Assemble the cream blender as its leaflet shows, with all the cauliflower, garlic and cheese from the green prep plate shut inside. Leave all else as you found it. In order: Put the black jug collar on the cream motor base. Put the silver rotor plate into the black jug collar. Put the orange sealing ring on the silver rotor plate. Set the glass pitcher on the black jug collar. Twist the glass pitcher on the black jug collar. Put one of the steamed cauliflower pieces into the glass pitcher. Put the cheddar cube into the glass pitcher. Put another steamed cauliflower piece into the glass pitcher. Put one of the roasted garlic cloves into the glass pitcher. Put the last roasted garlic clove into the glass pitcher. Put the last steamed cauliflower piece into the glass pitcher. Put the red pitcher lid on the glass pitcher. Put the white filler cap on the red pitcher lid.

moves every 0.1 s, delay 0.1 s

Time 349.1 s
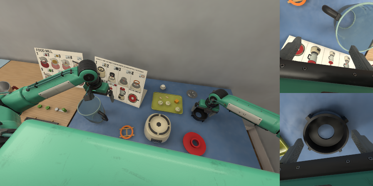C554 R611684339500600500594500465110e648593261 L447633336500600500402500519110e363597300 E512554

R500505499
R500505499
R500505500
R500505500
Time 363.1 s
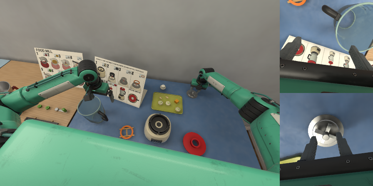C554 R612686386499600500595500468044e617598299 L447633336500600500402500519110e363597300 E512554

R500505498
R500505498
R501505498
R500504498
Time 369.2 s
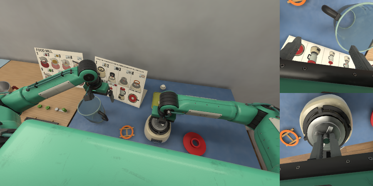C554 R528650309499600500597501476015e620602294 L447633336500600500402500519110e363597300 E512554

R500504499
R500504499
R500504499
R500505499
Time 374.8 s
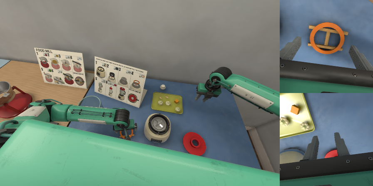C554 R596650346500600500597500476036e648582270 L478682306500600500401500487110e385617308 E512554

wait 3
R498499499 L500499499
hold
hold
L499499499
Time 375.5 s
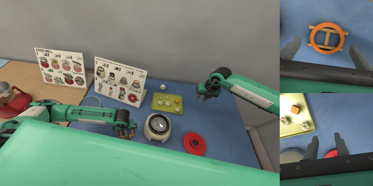C554 R596650346500600500597500476036e648582270 L478682306500600500401500487110e385617308 E512554

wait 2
L499501499
L499502499
L499504499
L499505499
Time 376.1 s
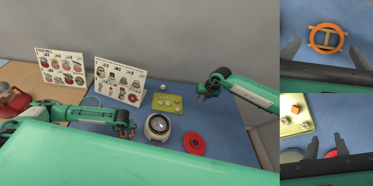C554 R596650346500600500597500476036e648582270 L477683306500600500401500487110e385618307 E512554

L499505499501500500500
L499505499
L499505499
L499505499
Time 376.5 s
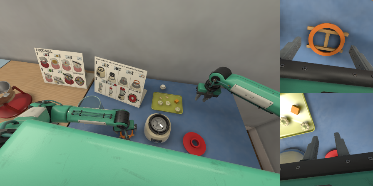C554 R596650346500600500597500476036e648582270 L477685306500600500401500487110e385618307 E512554

L499505499
L499506500
L499506500
L499505499
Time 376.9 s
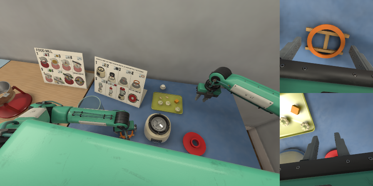C554 R596650346500600500597500476036e648582270 L477688306500600500401500487110e385619306 E512554

L499504499
L498504499
L498504499
hold
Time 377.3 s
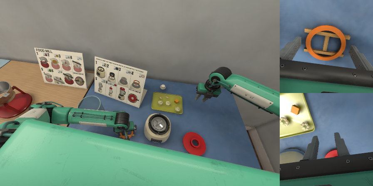C554 R596650346500600500597500476036e648582270 L477690305500600500401500487110e385619305 E512554

hold
hold
L500500499500501500496
hold
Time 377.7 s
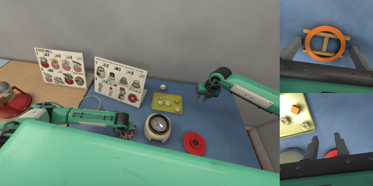C554 R596650346500600500597500476036e648582270 L477690305500600500401500487106e385620305 E512554

L499500500500500500496
L499499500
L500499499500500500496
L500499499
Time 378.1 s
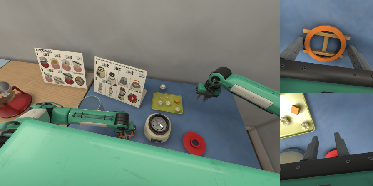C554 R596650346500600500597500476036e648582270 L477690306500600500401500487098e385620305 E512554

L500499499501500500496
hold
L499500499500500500496
hold
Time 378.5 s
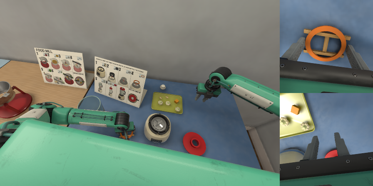C554 R596650346500600500597500476036e648582270 L477690306500600501401500487090e385620305 E512554

L499500499500500500496
hold
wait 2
L499493499
L499486500
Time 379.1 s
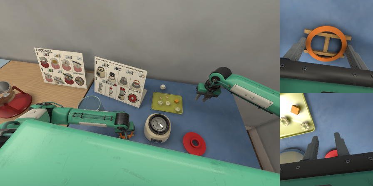C554 R596650346500600500597500476036e648582270 L476689305500600501401500487090e385619305 E512554

L500478500
L501472500
L500465501
L500459500e499488512
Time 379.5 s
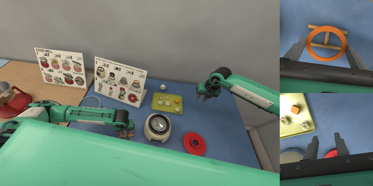C554 R596650346500600500597500476036e648582270 L477678306500600501401500487090e384617307 E512554

L501453500e501486515
L503451499e505488517
L510453500
L520457500
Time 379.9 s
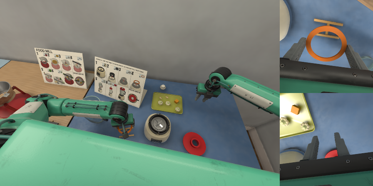C554 R596650346500600500597500476036e648582270 L479658306500600501401500487090e387612314 E512554

L534468501e543499531
L545479502e553489541
L551486503e558484541
L553489503499499499500e558480536
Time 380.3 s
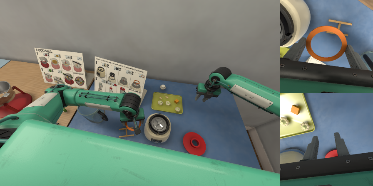C554 R596650346500600500597500476036e648582269 L499647307499600501401499487090e408609329 E512554

L552491503e556485526
L550492503500500499500e553494515
L544495501e546501506
L538499500e539502502
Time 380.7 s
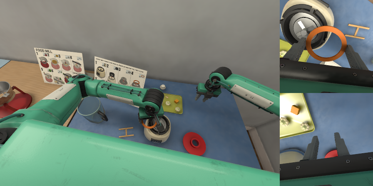C554 R596650345500600500597500476036e648582269 L517645309500600500401500487090e431605337 E512554

L528507500
L520514500
R498499499 L512515500
L506511500
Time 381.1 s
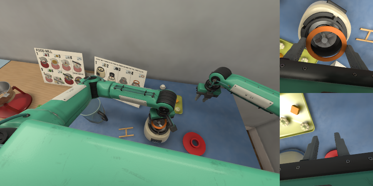C554 R595650345500600500597500476036e648582269 L527650309500600500401500487090e439608336 E512554

L501506500
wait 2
L499499499
hold
L499500499
L498500498
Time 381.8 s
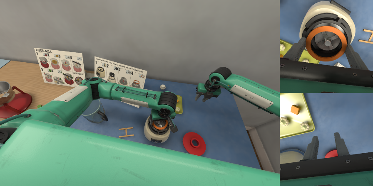C554 R596650345500600500597500476036e648582269 L528651309500600500401500487090e440609336 E512554

L497501498
L497502498
L498502498
L499502498
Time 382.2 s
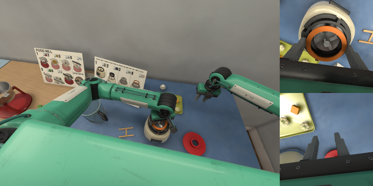C554 R596650345500600500597500476036e648582269 L527652309500600500401500487090e439609335 E512554

hold
L499501499
hold
L499499499
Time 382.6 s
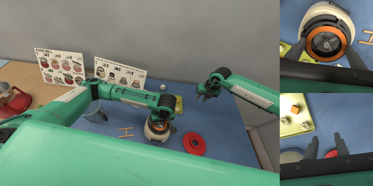C554 R596650345500600500597500476036e648582269 L528653309500600500401500487090e439609335 E512554

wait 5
L498499499500500500514
L498499500500500500507
hold
hold
hold
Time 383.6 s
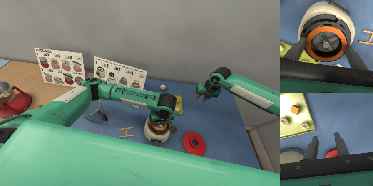C554 R596650345500600500597500476036e648582269 L527653309500600500401500487090e439609335 E512554

hold
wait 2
L499500499
hold
hold
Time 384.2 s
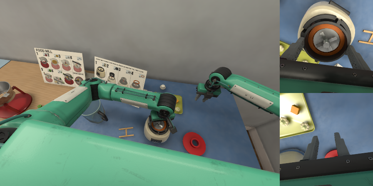C554 R596650345500600500597500476036e648582269 L527653309500600500401500487097e439609335 E512554

L499500498
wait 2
L498499499
L498494500
L499488500
L498480500
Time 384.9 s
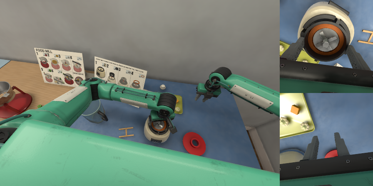C554 R596650345500600500597500476036e648582269 L527650309500600500401500487097e439609336 E512554

L496474500e502480512
L492468502500498500500e498464520
L487466506500496500460e492456521
L476468509500495501460e479466515
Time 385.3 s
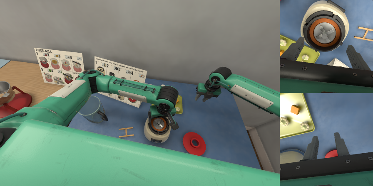C554 R595650345500600500597500476036e648582269 L523637311500600501401500483083e438596342 E512554

L465475511499494501460e467481506
L458486513499494501461e455489501
L454494516500494501500
L452498517500493501500
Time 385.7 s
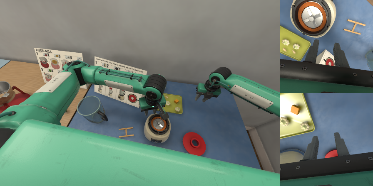C554 R596650345500600500597500476036e648582269 L506631317499600500403499474033e421589343 E512554

L452498516499493501500
L452498516499494501500
L452499516500494501500
L453499516500494501500
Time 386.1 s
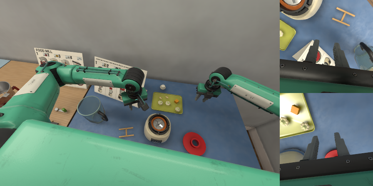C554 R596650345500600500597500476036e648582269 L486631324498600499406498465033e398586336 E512554

L453498516500493501500
L454498516500493501500e454484475
L455500515500494501500e457483474
L454500515500494501500
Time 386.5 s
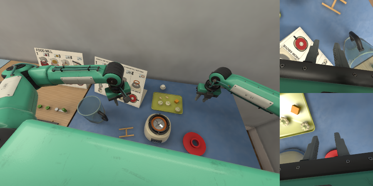C554 R596650345500600500597500476036e649582269 L466631331497600498410497456033e377580325 E512554

L454500515500493501500
L453500515500493501500
L455500513500494501500
L459503512500495501500
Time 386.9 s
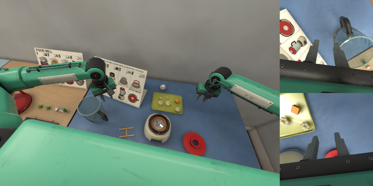C554 R596650345500600500597500476036e649582269 L447631337497600498415496448033e362574311 E512554

L466508510500497501500
L475513507
L485516505
L491515503
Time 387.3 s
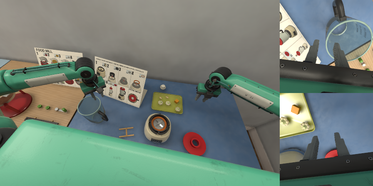C554 R596650346500600500597500476036e649582270 L438637341496600497416495447033e356572303 E512554

L496512500
L498506499
hold
hold
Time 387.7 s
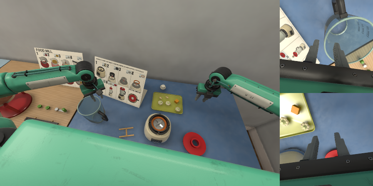C554 R596650346500600500597500476036e649582270 L437639341496600497416495447033e356573302 E512554

hold
hold
L501499499
L502498499
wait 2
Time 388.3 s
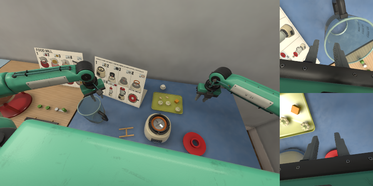C554 R596650346500600500597500476036e649582270 L437639341496600497416495447033e356573303 E512554

hold
L499502499
L499506499
L499510499
L500513499
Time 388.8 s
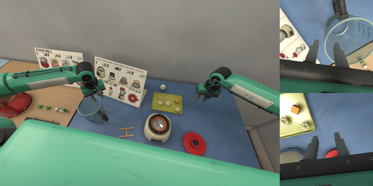C554 R596650346500600500597500476036e649582270 L437642341496600497416495447033e356573303 E512554

L500516499
L500518499e503504503
L499521499e503504503
L499521499
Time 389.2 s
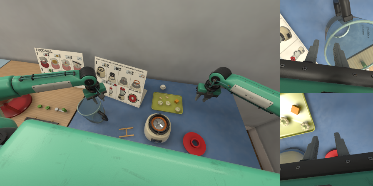C554 R596650346500600500597500476036e649582270 L437650341496600497416495447033e357576303 E512554

L499520499
L499518500
L499515499
L499512499
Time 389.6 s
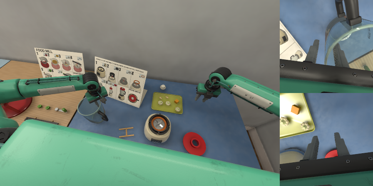C554 R596650345500600500597500476036e649582269 L436658341496600497416495447033e358579303 E512554

L499508499500499500500
L500505499
L500502499500500500500
hold
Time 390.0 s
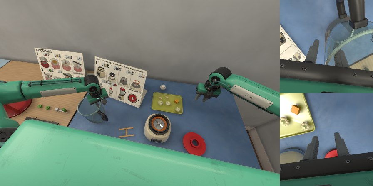C554 R596650345500600500597500476036e649582269 L436661341496600497416495446033e358580304 E512554

hold
L501499499500500500467
hold
L500499499
hold
